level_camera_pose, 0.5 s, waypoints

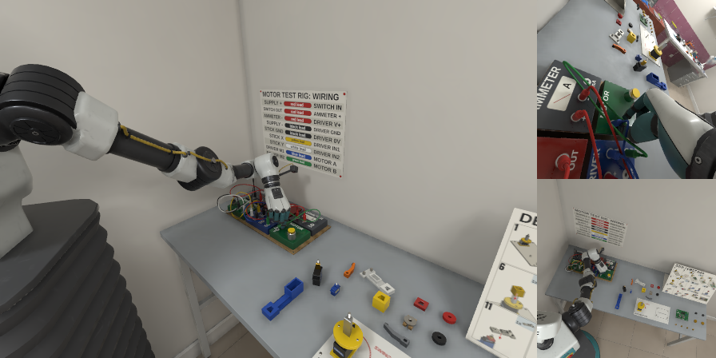R 9 529 787, -8 100 1, 36 4 -93, 0, tips 15 36 125, 16 57 127, 6 44 64, -10 41 57, -21 41 52. Base. Camera 580, -3 41 91, 100 7 0
R502632447492600501536504407000t500500500i500500500m500500500r500500500l500500500 B500500500

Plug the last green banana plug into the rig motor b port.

R502630445507600497541494409000t501511497i502488496m500501498r499501500l500501499
